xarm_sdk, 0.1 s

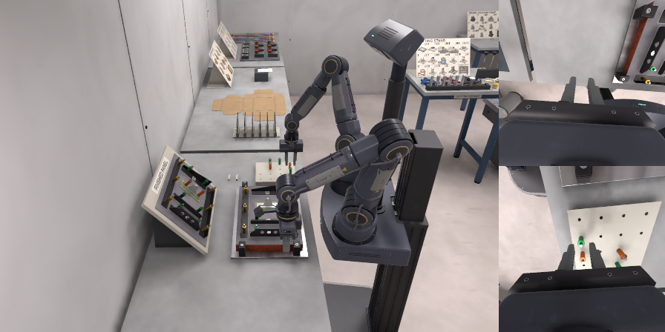R 324 -358 939, 0 0 -100, 99 13 0, 28. L 299 355 1074, 0 0 -100, 13 -99 0, 22. Base. Camera 255 1279 1966, 14 -83 -54, -99 -15 -3
right.set_servo_cartesian([323.8, -358.4, 939.0, 179.9, -0.1, 97.6])
right.set_gripper_position(214)
left.set_servo_cartesian([299.2, 355.3, 1073.9, -179.9, 0.1, 7.3])
left.set_gripper_position(173)
base.move(0.0, 0.0, 0.0)

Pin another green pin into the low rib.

right.set_servo_cartesian([323.2, -359.0, 934.6, 179.8, -0.1, 97.5])
left.set_servo_cartesian([299.2, 355.4, 1073.9, -179.9, 0.1, 7.3])
base.move(0.0, -0.1, 0.0)
